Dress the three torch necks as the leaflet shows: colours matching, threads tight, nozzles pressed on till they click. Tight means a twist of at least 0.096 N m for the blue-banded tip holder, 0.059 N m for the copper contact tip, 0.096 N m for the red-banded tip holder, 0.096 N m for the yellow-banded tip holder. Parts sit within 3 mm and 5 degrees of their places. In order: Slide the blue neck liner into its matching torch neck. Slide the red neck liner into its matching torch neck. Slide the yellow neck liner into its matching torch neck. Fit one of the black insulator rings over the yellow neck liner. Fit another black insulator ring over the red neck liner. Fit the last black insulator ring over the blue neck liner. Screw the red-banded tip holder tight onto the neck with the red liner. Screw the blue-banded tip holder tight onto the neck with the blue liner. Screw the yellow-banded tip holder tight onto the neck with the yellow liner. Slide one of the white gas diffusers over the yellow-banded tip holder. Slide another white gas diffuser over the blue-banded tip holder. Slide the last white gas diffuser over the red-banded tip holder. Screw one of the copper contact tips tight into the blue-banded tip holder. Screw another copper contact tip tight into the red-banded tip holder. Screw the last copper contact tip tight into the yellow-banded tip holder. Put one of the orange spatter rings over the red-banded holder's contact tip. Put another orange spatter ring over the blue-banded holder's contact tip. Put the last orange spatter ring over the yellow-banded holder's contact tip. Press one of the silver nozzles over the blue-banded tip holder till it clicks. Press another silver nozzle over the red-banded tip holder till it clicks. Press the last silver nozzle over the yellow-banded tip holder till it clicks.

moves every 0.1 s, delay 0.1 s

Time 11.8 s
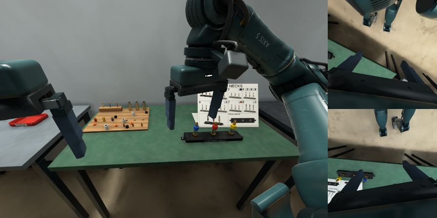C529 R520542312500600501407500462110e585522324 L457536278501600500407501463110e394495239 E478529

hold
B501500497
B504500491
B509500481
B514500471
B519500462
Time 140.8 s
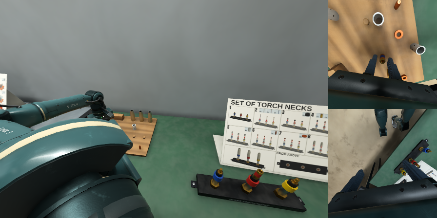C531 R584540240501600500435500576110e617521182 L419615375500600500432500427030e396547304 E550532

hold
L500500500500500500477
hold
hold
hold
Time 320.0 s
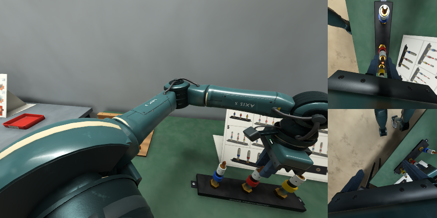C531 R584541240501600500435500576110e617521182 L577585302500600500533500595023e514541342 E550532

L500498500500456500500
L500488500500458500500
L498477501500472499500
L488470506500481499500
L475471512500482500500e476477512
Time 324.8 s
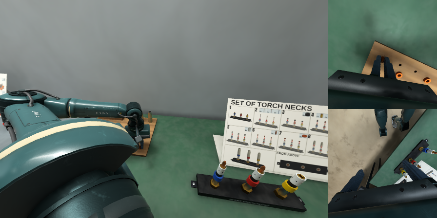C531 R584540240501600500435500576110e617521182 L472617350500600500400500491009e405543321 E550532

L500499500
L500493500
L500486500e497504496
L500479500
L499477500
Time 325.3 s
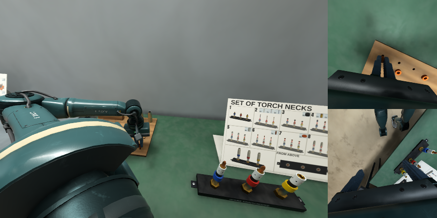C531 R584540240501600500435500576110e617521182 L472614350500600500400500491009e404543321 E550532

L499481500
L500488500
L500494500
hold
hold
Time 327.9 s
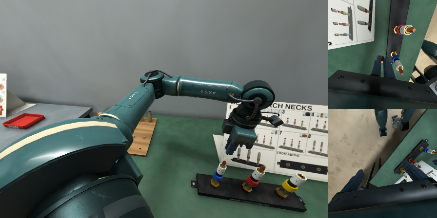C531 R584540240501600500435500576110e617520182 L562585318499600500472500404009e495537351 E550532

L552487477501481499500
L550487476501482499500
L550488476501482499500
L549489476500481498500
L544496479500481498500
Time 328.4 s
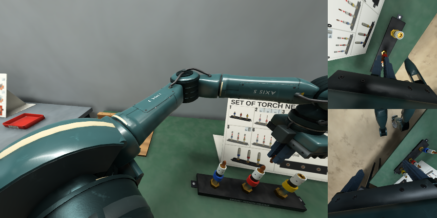C531 R584540240501600500435501576110e617520182 L589578306499600500506500400009e521532335 E550532

L536503483500483499500
L521510491500489499500
L508513498500492499500
L500509502500476499500
L499503502500456499500
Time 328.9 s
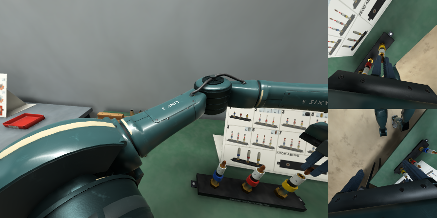C531 R584540240501600500435500576110e617520182 L604580298500600500531500405009e533533322 E550532

L500500501500445499500
L500500500500446499500
L500500500500465500500
L500500500500487500500
hold
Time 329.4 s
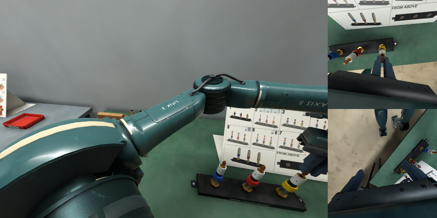C531 R584540240501600500435500576110e617520182 L604581298500600500590500456009e532532322 E550532

L500500500500500500500
hold
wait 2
L500503500
L499506499
L499507500
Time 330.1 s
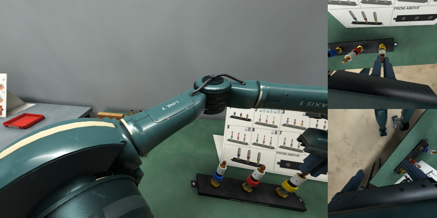C531 R584540240501600500435500576110e617520182 L604582298500600500590500457009e533532322 E550532

L500506500
L500505500
hold
L500503499
hold
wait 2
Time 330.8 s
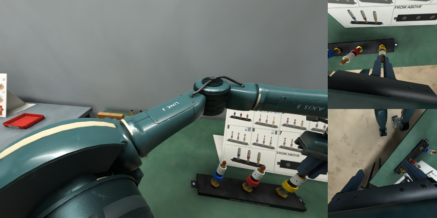C531 R584540240501600500435500576110e617520182 L604584298500600500590500457009e533534322 E550532

L499503499500522501500
L499503499500544501500
L499503500500555501500
L499503500500556501500
L499503500500556501500
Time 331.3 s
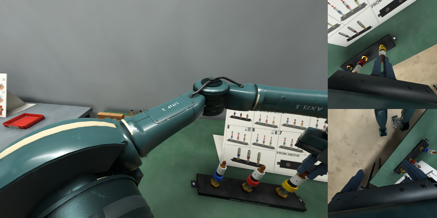C531 R584540240501600500435500576110e617520182 L604584298501600500542499409009e532534323 E550532

L499503500501556502500
L499503500501555502500
L499503500501556502500
L499503500501556501500
L499503500501556501500
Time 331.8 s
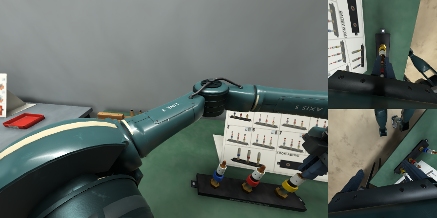C531 R584540240501600500435500576110e617520182 L604584298501600500447500415009e532535323 E550532

L499503501501556502500
L499503501501556502500
L499503501501556501500
L499503501501556501500
L500503501501556502500
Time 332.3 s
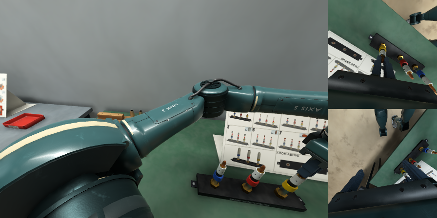C531 R584540240501600500435500576110e617520182 L604584298501600500401501488009e532536323 E550532

L500503501501556502500
L500503501501556501500
L500503501501556501500
L500503501501556501500
L500503501501556501500
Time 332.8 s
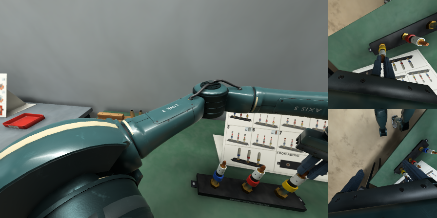C531 R584540240501600500435500576110e617520182 L604584298500600500436501577009e533536323 E550532

L500503501501556501500
L500503500501552501500
L500500500501534501500
L500497500
hold
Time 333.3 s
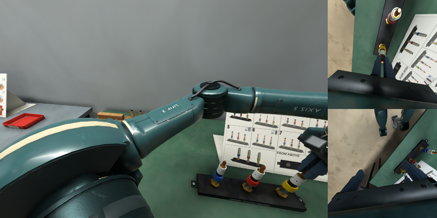C531 R584540240501600500435500576110e617520182 L604584298500600499511501599009e533537323 E550532

hold
hold
L500497500501500500515
L500497500501500500508
L500498500
hold
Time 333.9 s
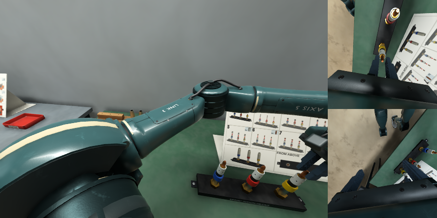C531 R584540240501600500435500576110e617520182 L604583298500600500511500599017e533536323 E550532

L500501501500488500500
L500501500499466500500
L500502500499450499500
L500502500500445499500
L499502500500444499500
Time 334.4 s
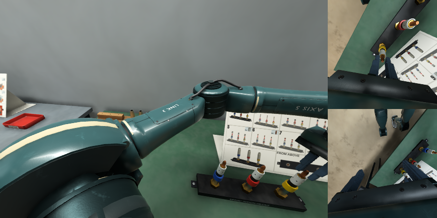C531 R584540240501600500435500576110e617520182 L604583298500600500461500592017e533536323 E550532

L499501500499444499500
L500502500499443499500
L500502500500443499500
L500502499500444499500
L500501500499444499500
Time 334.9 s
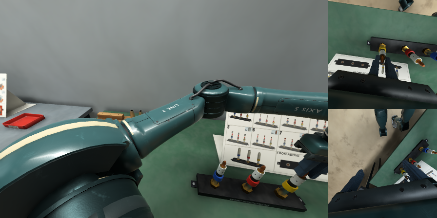C531 R584540240501600500435500576110e617520182 L604584298500600501401500515017e533536323 E550532

L500501500499443499500
L500501500500443499500
L500500500500443499500
L500500500500444499500
L500500500499444499500
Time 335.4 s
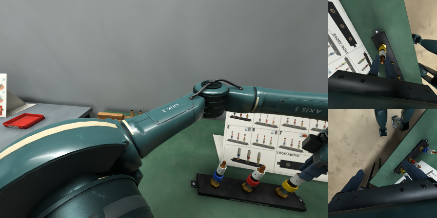C531 R584540240501600500435500576110e617520182 L604585298500600500436500423017e533536323 E550532

L500500500499444499500
L500499500500444499500
L500500500500443499500
L500500500500444499500
L499500501500443499500
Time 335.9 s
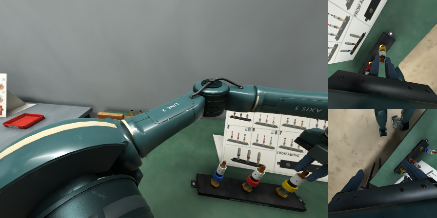C531 R584540240501600500435500576110e617520182 L604585298500600500532500405017e533535323 E550532

L500500500499444499500
L500500500499444499500
L500500500500443500500
L500500500500443500500
L500500499500443499500
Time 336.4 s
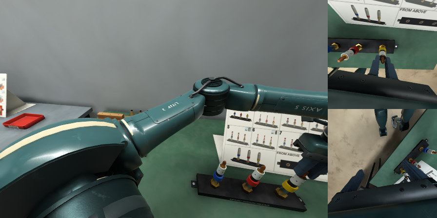C531 R584540240501600500435500576110e617520182 L604585298500600500598500478017e532534323 E550532

L500500500500444499500e498493500
L500500500499444499500
L500500500499443499500
L500501500500456499500
L500500501500478500500
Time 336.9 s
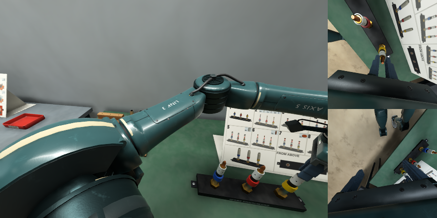C531 R584540240501600500435500576110e617520182 L604585298500600500571500571017e532532323 E550532

hold
hold
L500500499500500500483
hold
hold
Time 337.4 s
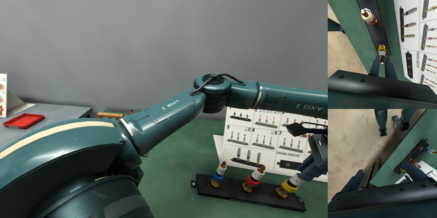C531 R584540240501600500435500576110e617520182 L604585298500600500562500578009e532532322 E550532

L500500500
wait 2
L500500500500523500500
L500500500500546500500
L500500500501556501500
L500500500501556501500
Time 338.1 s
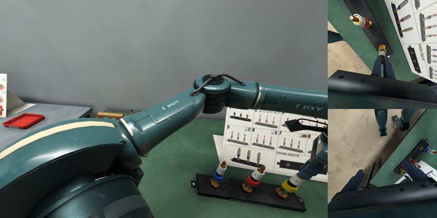C531 R584540240501600500435500576110e617520182 L604585298500600499584500555008e532532323 E550532

L500500500501556501500
L499500500500557501500
L499500500500556501500
L499500500500557501500
L499500500501556501500
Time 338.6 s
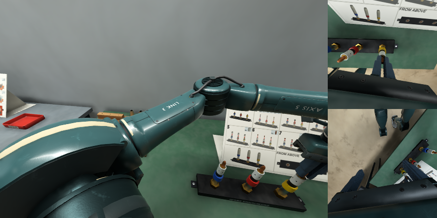C531 R584540240501600500435500576110e617520182 L604585298500600500591500458008e532534323 E550532

L499500500501556501500
L499500500501556501500
L499500500501557501500
L499500500501557501500
L499500500501557502500
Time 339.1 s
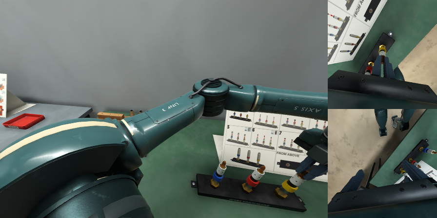C531 R584540240501600500435500576110e617520182 L604585298501600500512499401008e532535323 E550532

L499500500501556502500
L499500500501556501500
L499500501501557501500
L499500501501556501500
L499500501502556501500
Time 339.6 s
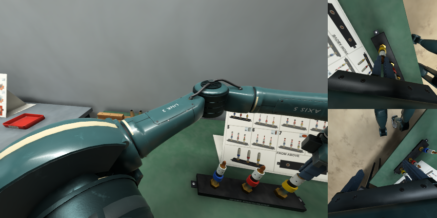C531 R584540240501600500435500576110e617520182 L604585298500600499421500439008e533536323 E550532

L499500501501556501500
L499500501501557501500
L500500501501557500500
L500500501501557500500
L500500501501556501500
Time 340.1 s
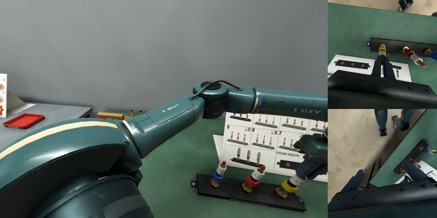C531 R584540240501600500435500576110e617520182 L604585298500600500406500535008e533536323 E550532

L500500501501556501500
L500500501501557501500
L500500501501557501500
L500500500501553501514
L500500500501533501508
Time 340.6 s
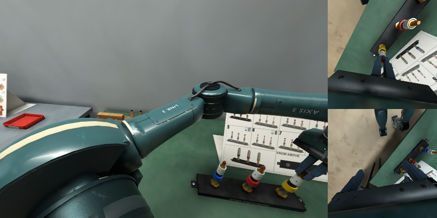C531 R584540240501600500435500576110e617520182 L604585298500600499482501598008e532537323 E550532

L500500500501513501500
hold
hold
hold
L500499500500477499500
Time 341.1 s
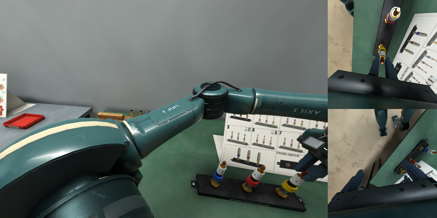C531 R584540240501600500435500576110e617520182 L604585298500600500511500599016e533537323 E550532

L500499499500455499500
L500499500500444499500
L500500500499444499500
L500500500499444499500
L500501500500443499500
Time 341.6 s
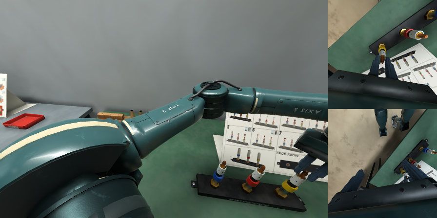C531 R584540240501600500435500576110e617520182 L604585298500600500435500576016e533537323 E550532

L500500500500443499500
L500500500499444499500
L500500500499444499500
L500500500500444499500
L500500500500443499500
